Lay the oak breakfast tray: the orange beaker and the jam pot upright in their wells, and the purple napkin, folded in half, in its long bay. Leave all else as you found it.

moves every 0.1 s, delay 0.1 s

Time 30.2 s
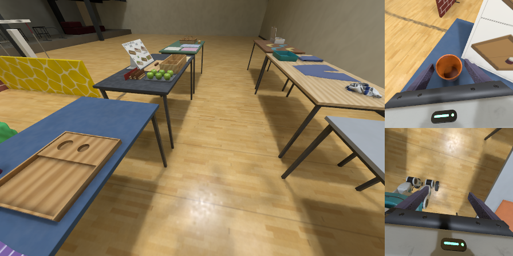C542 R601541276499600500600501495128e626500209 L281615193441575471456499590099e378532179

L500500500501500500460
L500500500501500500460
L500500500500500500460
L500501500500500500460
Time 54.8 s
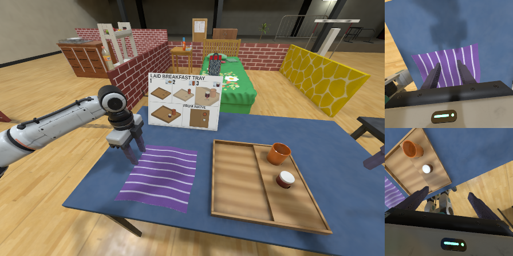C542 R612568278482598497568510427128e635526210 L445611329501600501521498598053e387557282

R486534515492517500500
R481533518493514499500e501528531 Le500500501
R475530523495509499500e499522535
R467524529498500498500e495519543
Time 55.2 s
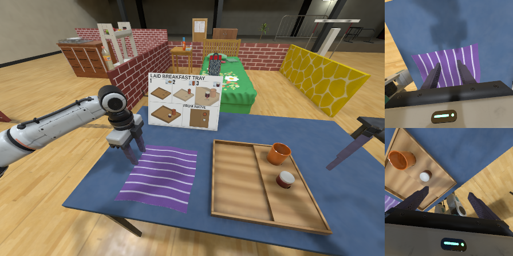C542 R603585287481598490548500412128e636542225 L445611329501600501521498598053e387557282

R459518533501490499500e491517548
R455510535504481500500e487509550
R453504533506475500500e484501549
R453499531507472500500e481496547
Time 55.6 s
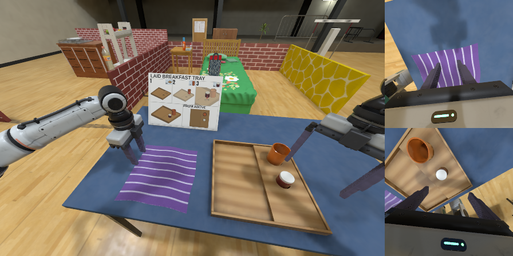C542 R587590300484598488565501424128e633546242 L445611329501600501521498598053e387557282

R455495528507472500500e479495543
R458493524507472500500e479492537
R461493519507474499500e479489532
R466493516507477497500e480487528 Le500500500
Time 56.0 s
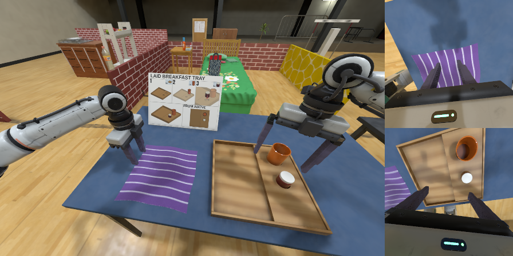C542 R567588311489599492590506458128e624544262 L445611329501600501521498598053e388557282

R471494513506480497500e482486523
R476494511504483497500e483489519
R481495508504486497500e485490515
R486496506503490498500e488491511
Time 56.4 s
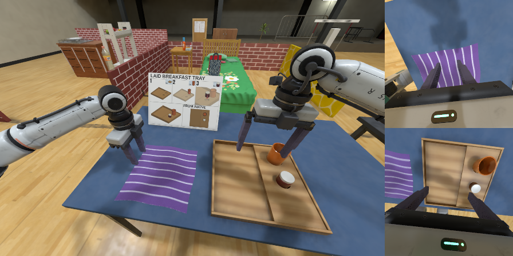C542 R555585317496600497599503486128e615538273 L445611329501600501521498598053e388557282

R490497504502493499500e492493507
R495499502501496499500
R499500500
hold
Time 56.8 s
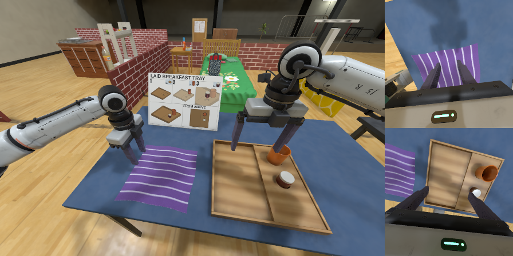C542 R551584319499600500600501496128e611535276 L445611329501600501521498598053e388557282

hold
R493504500500506500460e499496501 L494499498500499500500
R485508500500513500460e494493505 L489499496500498500500
R475511500500521500460e486494511 L488499496500498500500
R468514500500527500500 L490499496500498500500
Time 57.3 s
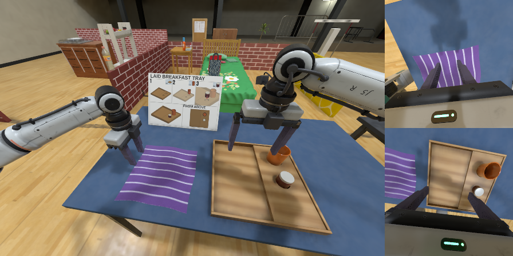C542 R548586318499600500599501486128e610534278 L442611328501600502519498598053e386557281

R463518500500531501500 L494499498
R461519500501533501460
R461519499500534500464
R461518499500534500500
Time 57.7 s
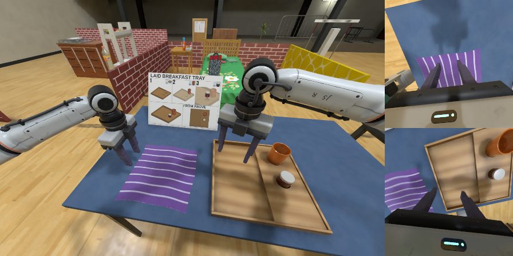C542 R533593318499600501583501444068e600535285 L439610327501600502518498598053e384556279

R461519500501535501500
R462519500501535501500
R461518500500534501500 L500500500
R461518501500534501500
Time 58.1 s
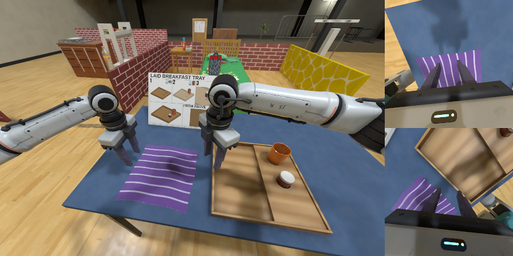C542 R515602318500600501538501407052e582539293 L439610327501600502518498598053e384556279

R463517501501532501500
R469515500501528500500
R477511500501521500500
R484507500501514501500
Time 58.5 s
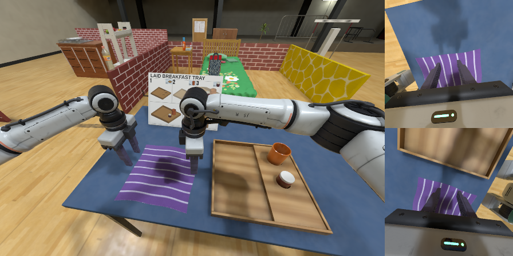C542 R501609317500600501497501400052e572542295 L439610327501600502518498598053e384556279

R491504500
R497501500500502500500
hold
hold
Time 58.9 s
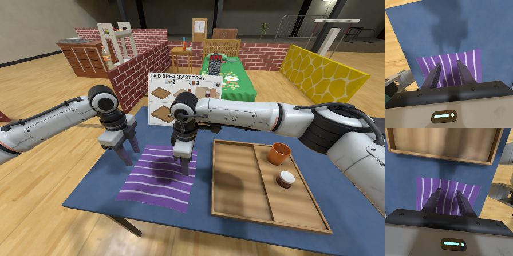C542 R497611317500600502484502401052e567543296 L440610327501600502518498598053e384556279

R500512501500499501500 L499513499
R499524501 L498526499
R499535501500499500500 L497535499
R498538500500498500500 L497537499500499499500
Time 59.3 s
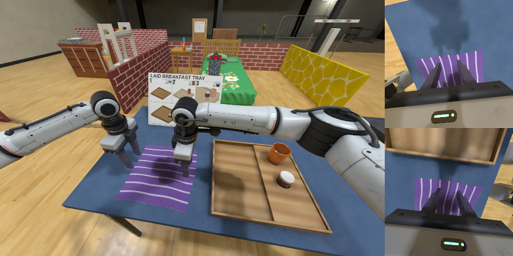C542 R497616317500600501485501401052e567546296 L439615327501600501518498598053e383558278

R498532499 L498530499
R499520500501500500491 L499519499500500500491
R500510500 L501510499
R500509500500500500490 L501509499500500500490
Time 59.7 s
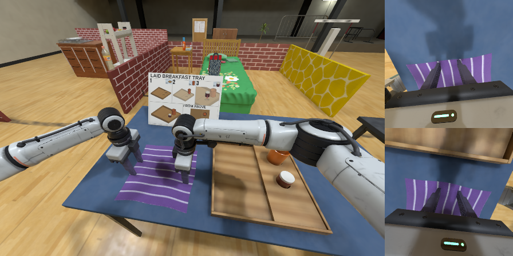C542 R496628318500600502486502401052e566552295 L438627327502600502517498599053e383562276

R501510503500500500490 L501509501500500499490
R501510503500500500490 L501510501500500499490
R501511503500500500490 L501510502500500500490
R501511502500500500490 L501511501500500500490
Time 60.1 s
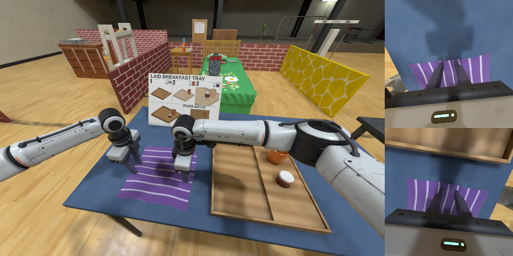C542 R496628318500600501487501401036e565552296 L438627327502600501517498599037e383563277

R501510502500500500490 L501511501500500499490
R501510502500500500490 L500510501500500499490
R502509502500501500490 L500510501500500500490
R502508502500501500490 L500509502500500500490
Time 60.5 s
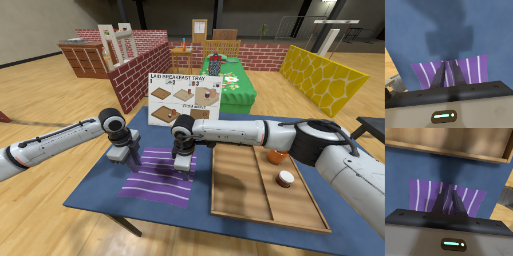C542 R495628318500600501487501401022e565552296 L438627327502600501517498599023e383563277

R502507502500500500492 L500509501500500500491
R502507502500500500492 L501508501500500500493
R502506502 L501507500500500500494
R502505502 L501506501
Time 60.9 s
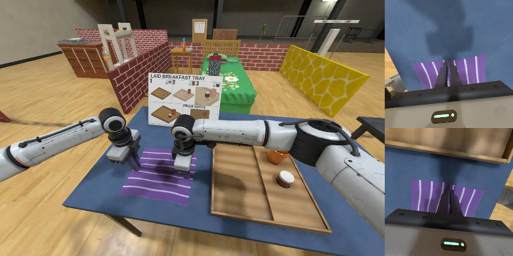C542 R496628317500600501486501401006e565552296 L439627327501600502517498599008e383563277

R502504502 L500505500
R501503502 L500503500
R501501502 L500502500
R502500501 L500501500
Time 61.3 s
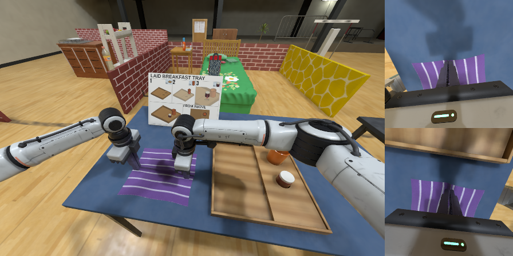C542 R496627317500600501486501401005e565552295 L439627327501600502517498599003e383563276

R501499501501500500495 L500499500
R501497501 L500497500
R500494500 L500494500
R501491500 L500491500
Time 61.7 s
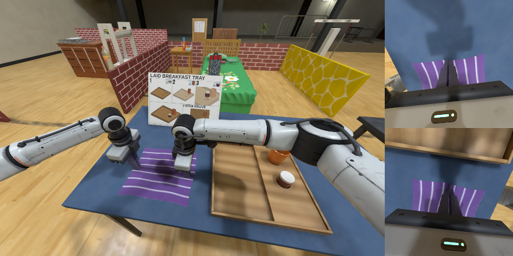C542 R496626317500600502486502401004e566551295 L439626326501600501517498599003e383562276

R501488500 L500489500
R501487500 L500488500
R500491500 L500492500
L500497500
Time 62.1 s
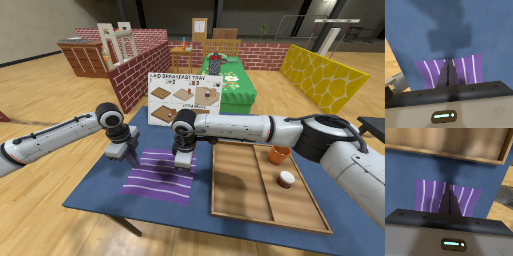C542 R496622317500600502486502401002e567549295 L439622326501600502517498599003e383561276

R500500500499500500500
hold
hold
R499490500 L500489500499500500500
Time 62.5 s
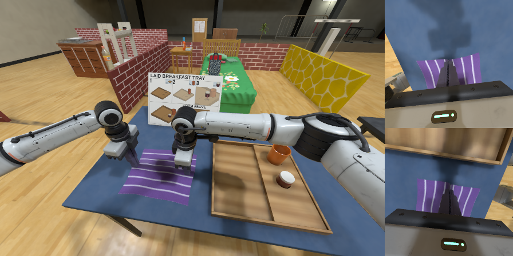C542 R496621317500600501486501401002e567548295 L439621326501600502517498599003e383561277

R499478499 L500476500
R500464499 L499462500
R501455499 L499453500
R501449500 L499449501e499473507
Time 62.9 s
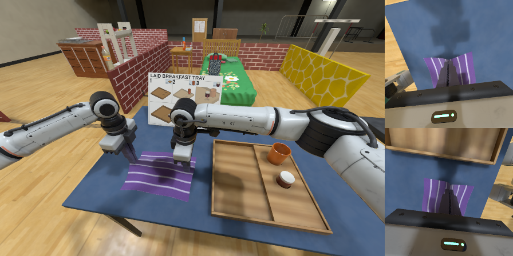C542 R496612317500600502486502401002e567544296 L439611326502600501517499599003e383557278

R501449501 L499451500e499466507
R500458500 L499460500e498469504
R499471499 L499471501e501477504
R499485500 L500485501e502488503
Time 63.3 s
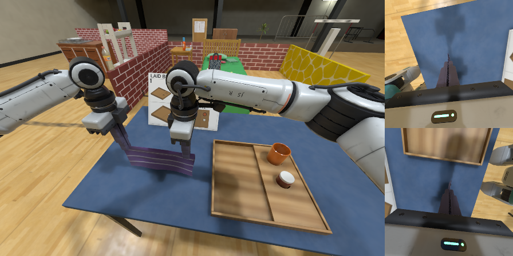C542 R496591317500600502486501401002e567533296 L438591326502600501517499599003e383545281

L500495500
hold
R500500500 L500500501
R500500500
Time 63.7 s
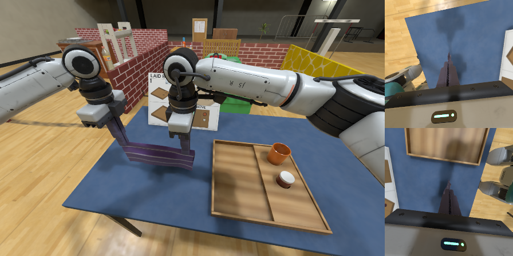C542 R496587317500600501486501401002e566531296 L438587327502600501517499599003e383542281

hold
hold
hold
hold
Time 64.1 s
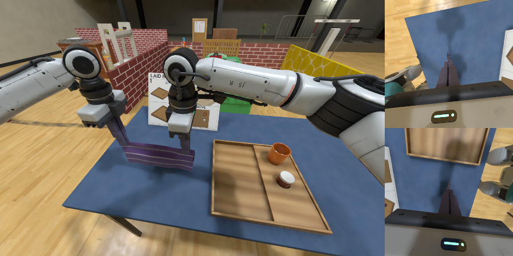C542 R496587317500600501486501401002e566531296 L438587327502600501517499599003e383542281

hold
hold
hold
hold
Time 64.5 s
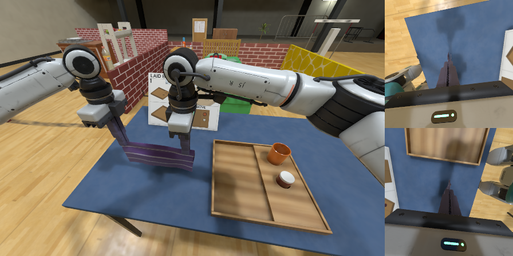C542 R496587317500600501486501401002e566531296 L438587327501600501517499599003e383542281

hold
hold
hold
hold
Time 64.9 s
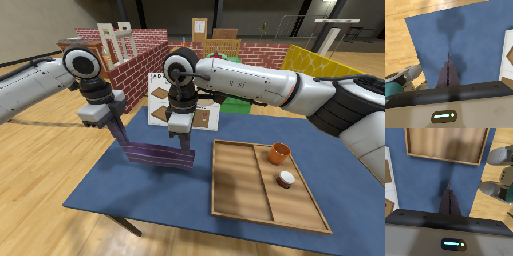C542 R496587317500600501486501401002e566531296 L438587327501600501517499599003e383542281

hold
R509500504499497500500 L508501495499497500500e503495503
R519500508498493500500 L517501490498493500500e505491506
R530500512496488500500 L529501486496487500500e511489512
R539500515494484500500 L538502482494483500500
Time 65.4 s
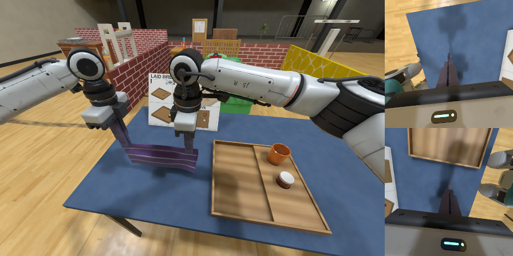C542 R502587319500600499494499400002e571532295 L443587324501600499509501600003e386539284

R543501516493481500500 L546501479494480500500
R544504516493479499500e520498495 L550502476493479499500e526495520
R543503516494479498500e514491496 L551501477493479498500e526493517
R541501516494479497500e509489496 L550501477493480498500
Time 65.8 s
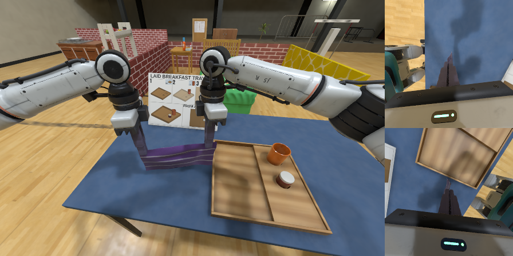C542 R518588326501600490519490402002e579532294 L461588315503600491483509598003e394538291

R538501516494479497500e504489497 L550502477493480497500
R535501516494480497500e499488498 L550503479494480496500
R532502515495481497500e497490499 L551503480494480496500
R531502514495480496500e494492500 L553501480494480496500
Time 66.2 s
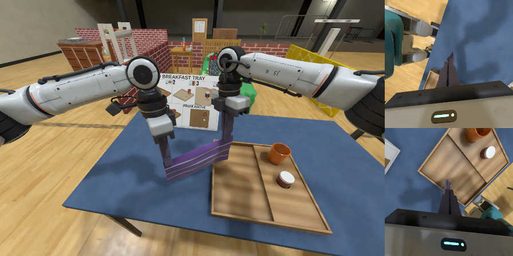C542 R535589333509598482547480414002e581527293 L483589306510598484455519587003e406538298

R531502512496480495500e495493500 L554501482495481496500
R529501511496481495500e495494500 L553502483495481495500e530511510
R527501510496482495500e497497499 L552502485496481495500
R526502508496482495500e497493499 L551502486496482494500
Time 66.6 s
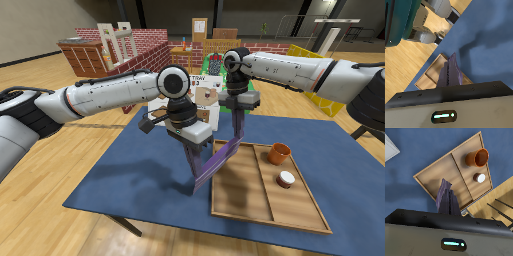C542 R549590339522595479570470435002e578524293 L509590296522595480431530566003e423541303

R526502507497481495500e499491499 L552501488497482494500
R525500507497482495500e502494498 L552501489497482494500
R524501506498482495500 L554501490497482494500
R523502505498482494500 L555501491498482494500
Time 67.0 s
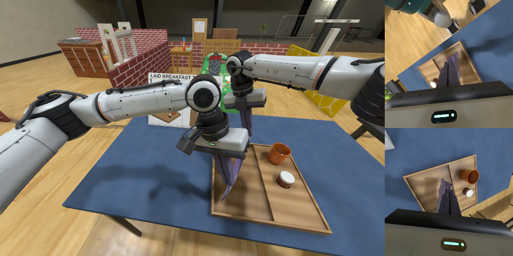C542 R558590342532593481581463455002e578522292 L529590291533593482420537547003e433542305

R522502504498482494500 L556502492498482494500
R520503503498483495500 L554503493499483494500
R514509502499486495500 L543508496499485494500
R505515501499488496500 L530514498500487495500
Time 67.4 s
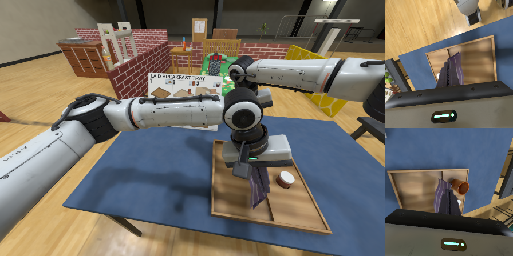C542 R568591344544589489587455479002e582521291 L553592287543590489414545523003e449543304

R494520503 L509518501
R485522504500498499500 L491520503500498498500
R479522504 L480521504
R477521503 L477521503
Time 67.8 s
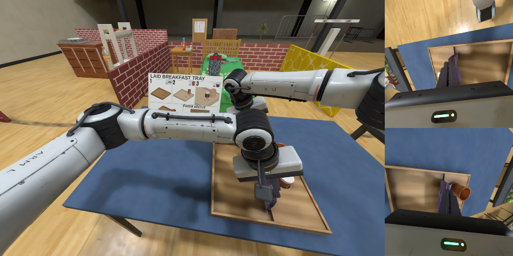C542 R565601345549587493586451489002e578527293 L557600287548587494414549513003e448550304

R477520503 L477521502e476507501
R477520503501499501500 L477521503e476507500
R477520504 L476520504
R478520504 L476520503
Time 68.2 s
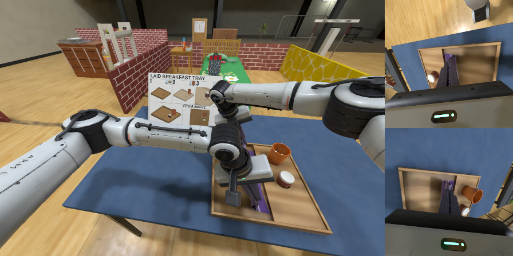C542 R556608346548587493587451489002e571531295 L548608288549587494414549513003e440552304

R478519502 L477519503
R478518501 L478517503
R479517502 L479515503
R480515502 L480515504
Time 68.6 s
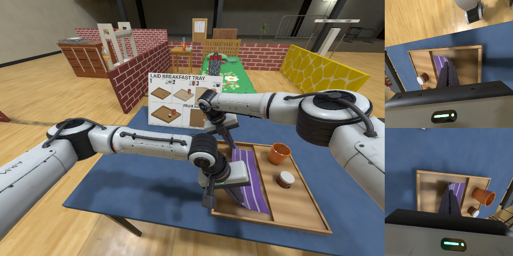C542 R546617347548587494587451490002e561537296 L538616290549587494414549513003e430557302

R482513502 L482514504
R486510503 L485510502
R492506502 L492506501
hold
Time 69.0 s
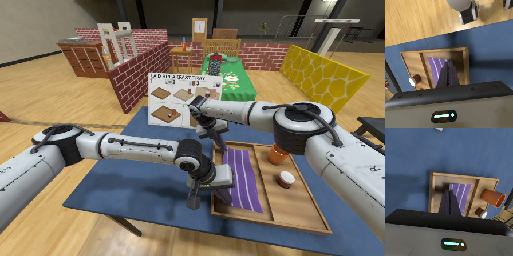C542 R539623348548587494587451490002e552543296 L531622291549587494414549513003e422560300

L500500500
hold
hold
hold
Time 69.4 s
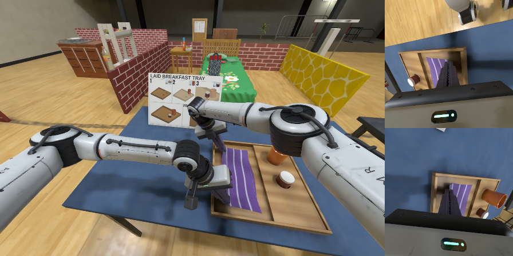C542 R538623349548587494587451490002e551543296 L530622291549587494414549513003e422560300

hold
R500500500499501500520 L500501501500499500520
R498499501 L498500501501499501500
R492492502500500503500 L493493501501500504500
R487481503501499508500 L488482502501500507500e503479506
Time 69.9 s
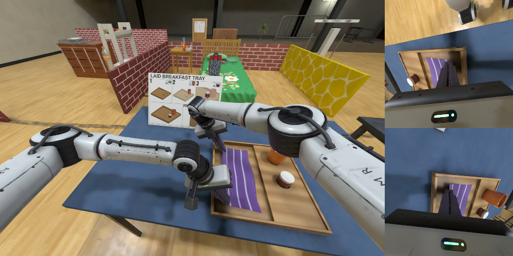C542 R538623349548587493587451489002e549544296 L530622291548587495413548512003e422560300

R485468504502500513500 L485469502501500512500e512467509
R483459503502500516540 L485459502502500517540e522457511
R484455502502500518540 L485454502503500519540
R487456501502500519537 L486455501502500519537
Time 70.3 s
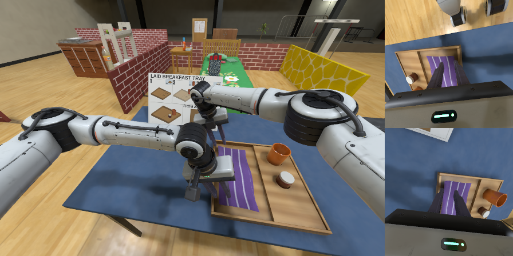C542 R530608350529596496595471489053e561531296 L523607292529596498405529513055e429541304

R490464501502500515500 L488464501501500516500
R493475501501500510500 L492475501501500511500
R496488500500500505500 L495487501501500505500
R499496500
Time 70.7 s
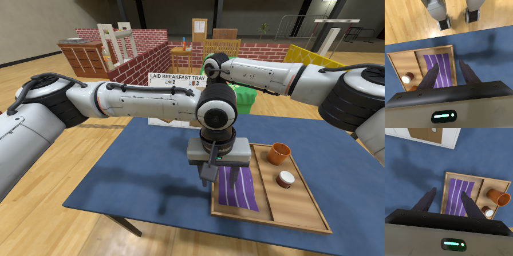C542 R527594351511599499599489488080e569526295 L519594293511599500402511514077e436532305

L500500500
hold
hold
hold
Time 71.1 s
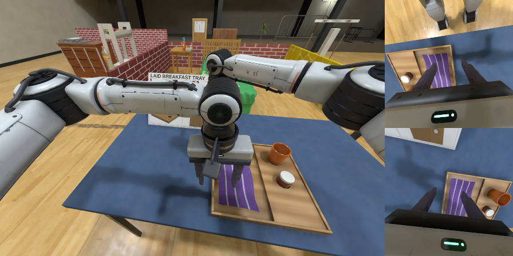C542 R526593351509600499599491488080e570526295 L518593293510600500401509514081e437531305

hold
hold
hold
hold
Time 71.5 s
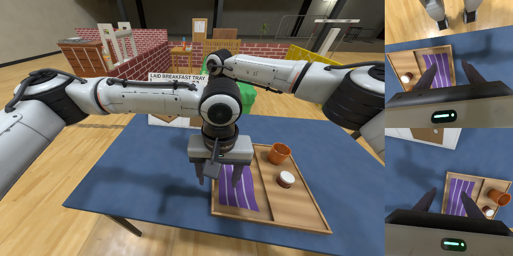C542 R526593351509600499599491488080e570526295 L518593293510600500401509514081e437531305

done
